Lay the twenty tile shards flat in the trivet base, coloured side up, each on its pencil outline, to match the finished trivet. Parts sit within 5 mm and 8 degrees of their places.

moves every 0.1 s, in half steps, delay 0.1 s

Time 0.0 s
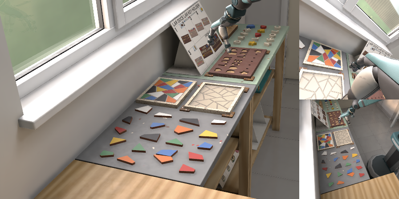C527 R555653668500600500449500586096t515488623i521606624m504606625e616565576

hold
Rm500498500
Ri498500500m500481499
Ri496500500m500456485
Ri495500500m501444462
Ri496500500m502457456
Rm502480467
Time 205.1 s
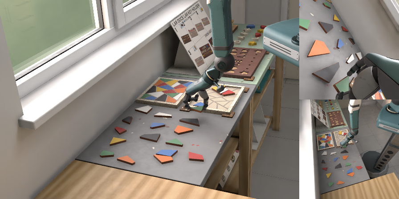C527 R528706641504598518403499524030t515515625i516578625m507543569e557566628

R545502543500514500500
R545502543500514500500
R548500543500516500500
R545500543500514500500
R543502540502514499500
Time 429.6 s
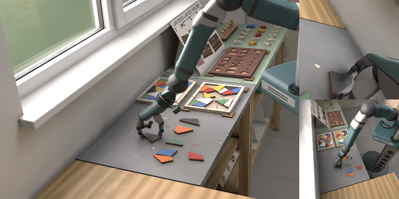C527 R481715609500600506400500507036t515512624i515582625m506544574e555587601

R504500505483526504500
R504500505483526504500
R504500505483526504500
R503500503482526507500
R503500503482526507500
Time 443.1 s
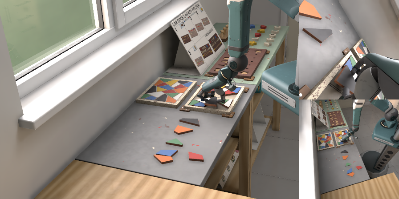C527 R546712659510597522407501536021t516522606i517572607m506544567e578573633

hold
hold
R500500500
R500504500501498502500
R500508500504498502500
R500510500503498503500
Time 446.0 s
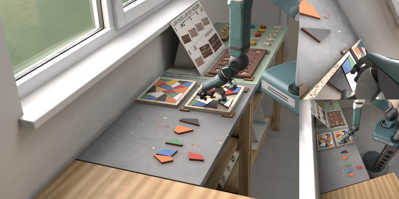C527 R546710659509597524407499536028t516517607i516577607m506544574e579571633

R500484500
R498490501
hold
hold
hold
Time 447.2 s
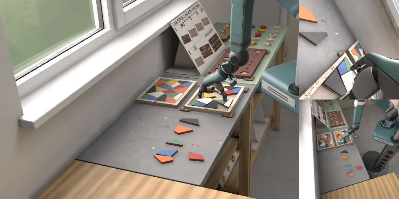C527 R546706659509597524407499536065t516492624i515602625m506544574e581568631

hold
hold
Rt500499500
Rt500499500
hold
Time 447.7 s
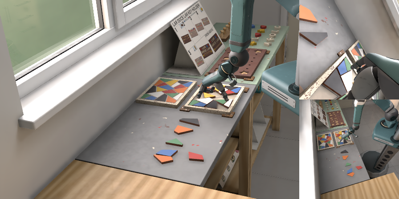C527 R546706659509597524407499536072t515488623i515606624m506544574e581568631

Rt500511502i500494502
R495496494501496502500t500517502i500488502
R488492489503492500500t500515501
R483492483507486499500t500510500i500488500
R478496477510482499500t500509499i500490499
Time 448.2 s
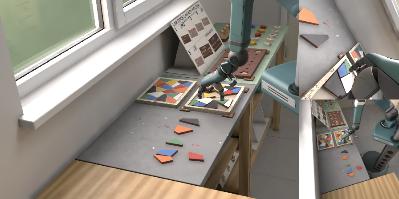C527 R544705658508596526405499532050t516504625i515594626m506544574e581567630

R469498471511478498500t500505500i500489500
R466500466514474498500t500506500i500495500
R464500465516472500500t500505500i500494500
R463502463516472500500t500509500i500492500m500500499
R462502462517470498500t500502500i500497500m500500501
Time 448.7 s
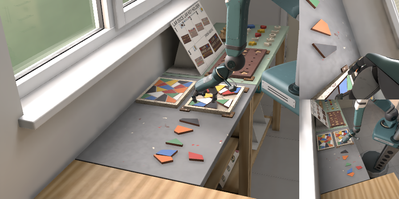C527 R536705650501592539400497509035t516512625i515582625m506544574e576568625

R462502462518470500500t500511499i501488499m500500499
R462502462517472501500t500498500i500502500m500500501
R462502462517472501500
R462506462517472501500
R462508462517474501500
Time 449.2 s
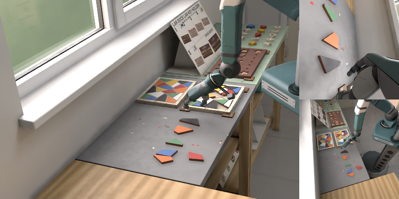C527 R525705641488584553402499481031t516516625i516579625m506544574e570571618

R467514465515476503500
R472520471513482502500
R483526480507490502500
R492528491
R499520496500498500500
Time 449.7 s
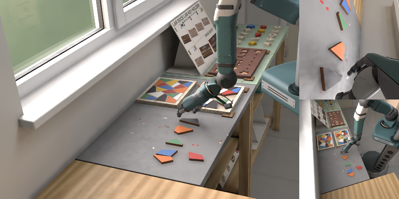C527 R518710634478578559406500465033t516514625i515580625m506544575e563578614

hold
hold
hold
R497502497
R495506497
R497510500
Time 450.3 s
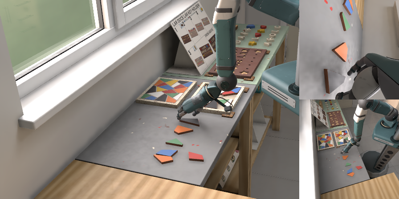C527 R517712634478578559407501465033t516514625i515580625m506544575e561581614

R500512500
R502510499
R502506499499502498500
R501502502493504498500
R501498504489508496500
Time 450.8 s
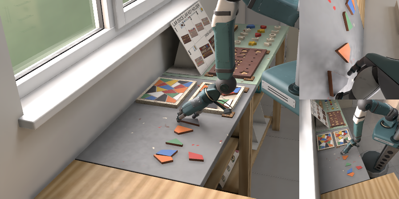C527 R517715633478578559406501465033t516514625i515580625m506544575e560583614

R501498504485514495500
R502498506480518496500
R504498507479520494500
R505496506479520494500
R507498505479522497500
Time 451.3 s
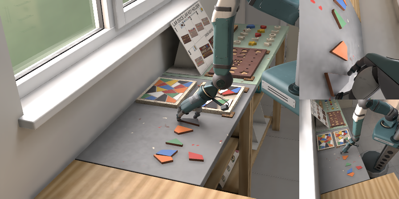C527 R518715634489587548403500478033t516514625i515580625m506544575e562580615

R505498506479524497500
R505498506480524499500
R507498505480524499500
R508500506480524501500
R508500506480526501500
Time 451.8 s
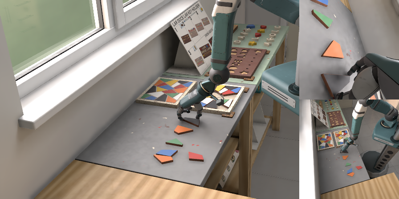C527 R520715635500595531400500499033t516514625i515580625m506544575e565577616

R510500505480526501500
R510500505481524503500
R510500505484524503500
R510500505483526504500
R511498504483526504500
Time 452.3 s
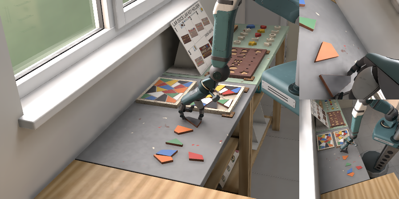C527 R522715636503599514403500523033t516514625i515580625m506544575e566576618

R511498504484526506500
R510500502484526506500
R511500501485526507500
R510500499484526509500
R510500499484526509500
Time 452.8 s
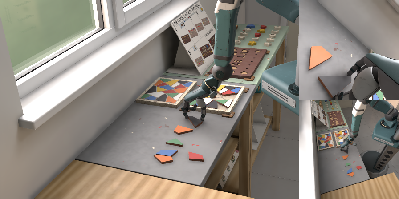C527 R525715636499600498412500547033t516514625i515580625m506544575e567576620

R510500499487524509500
R510500499489520509500
R507500499491516508500
R504500499494510505500
R502500499497504503500
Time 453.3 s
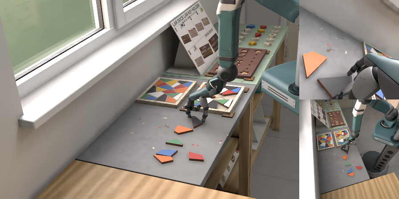C527 R527715635488598486423500564033t516514625i515580625m506544575e567576621

R500500500
hold
hold
R500494500
R500488500
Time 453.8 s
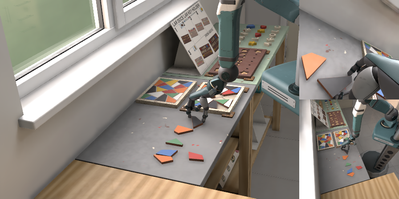C527 R527715635487598486424500565033t515514625i515580625m506544575e567576621

R500484500
R501484502
R501490502
R500496500
hold
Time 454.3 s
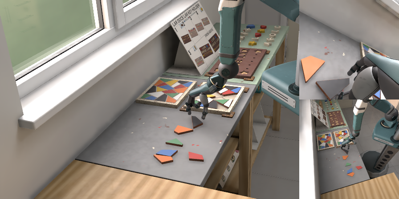C527 R527711635487598486424500565033t516514625i515580625m506544575e569573621

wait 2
Rt500497501i500504501
Rt499489501i499512501
Rt500481500i500520500
Rt500478498i500520498
Rt500483497i500514497
Rt500491498i500506498
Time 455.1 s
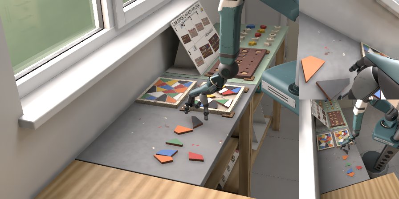C527 R527711635487598486424500565060t515497625i515600626m506544575e569573621

hold
hold
hold
R500500500503494497500t500505502i500490502
R499500498508488493500t500512502i500483499
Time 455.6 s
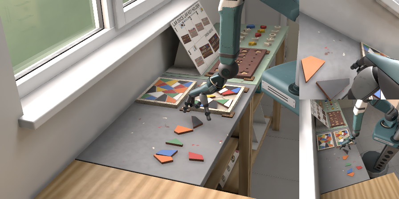C527 R527711635488598486424500565072t515488623i515605624m506544575e569573621

R496500495511482491500t500511501i500484497
R496500495513476491500t500512500i500488490
R498500494516474491500i501488484
R498500494516472491500i501489487
R498502494516472491500i500497492
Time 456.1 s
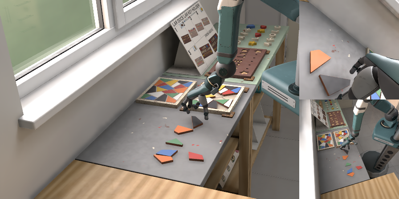C527 R527711634497600496412500548042t515504626i516579612m506544575e569573619

R498504494518472493500t500505494i500497498
R498504494518472493500t501511485
R499504493518472493500t500512483
R499504493517472496500t500509488
R499504493519474497500t499502502i501495498m500500498
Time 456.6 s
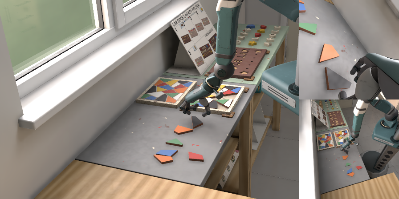C527 R526712633503599514403500523028t516516610i516575608m506544575e568573617

R499506493520474499500t500497502i500500499m500500499
R499506493520474499500t500501498i500498499
R500506494520474499500t501509494i501494499m500500498
R502508493521474500500t501515493i502488496m500500497
R501510492521474500500t500499498i499503501m500500501
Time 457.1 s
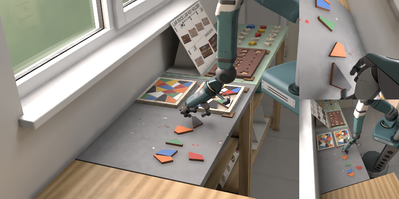C527 R526714632499595532400500498021t516521607i517570606m506544573e566575616

R499508493521476503500t500495500i499508502
R500508494517482504500m500500502
R502506496513488502500m500500501
hold
R500502500503498500500
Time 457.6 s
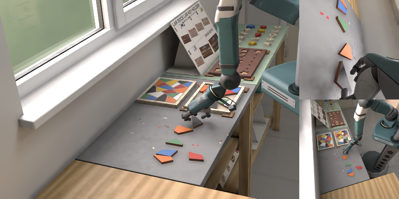C527 R526716631491588546402500480025t516519606i517575608m506544574e563579615

hold
hold
hold
R500504500
R497508500
R497510500
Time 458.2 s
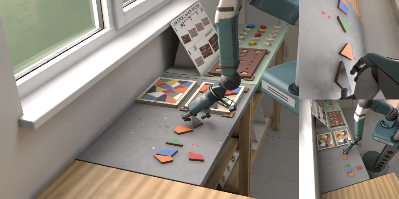C527 R526716631490588546402500480025t516519606i517575608m506544574e562580615

R499508498
R500506500
R500506500
hold
R502504499
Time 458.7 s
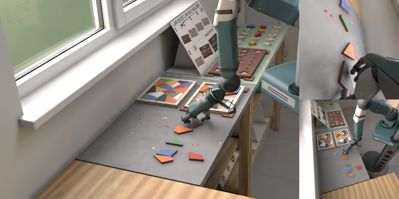C527 R525718631490588546402500480025t516519606i517575608m506544574e561582615

hold
R500502500
R500502500
R500502500
R500500500500500500500
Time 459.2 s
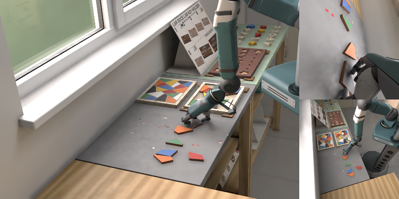C527 R525719631490588546402500480025t516519606i516575607m506544574e561583616

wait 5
Rt500505500i500495500
hold
hold
Ri501495500
Ri501495500
Rt500496500i500499500
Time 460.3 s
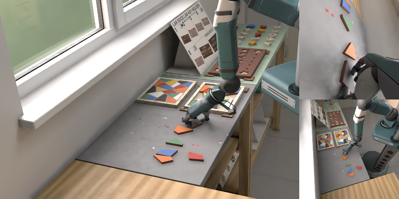C527 R525719631490588546402500480019t516523607i517570607m506544574e561583615

Rt500499499i500499499m500500498
Rm500500497
Rt500503499i500497499
Rm500500497
Rm500500497
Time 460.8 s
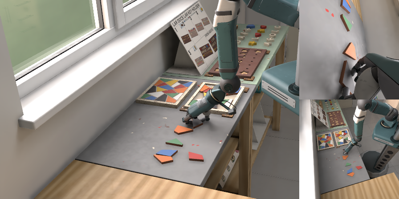C527 R525719631490588546402500480018t516523606i517568607m506544571e561583615

Rt500502500i500497500m500500497
Rm500500497
hold
Rm500500498
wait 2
R500500500
R500498500
R500494500
R501492502
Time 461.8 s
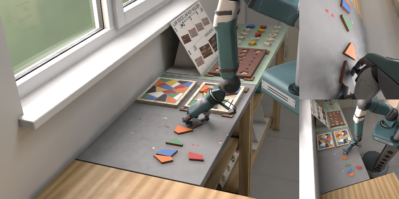C527 R525719631490588546402500480017t516523607i517568608m506544566e561583615

R501490502
R501486502
R501480504500502500500
R502478511500504500500
R504480523499506498500
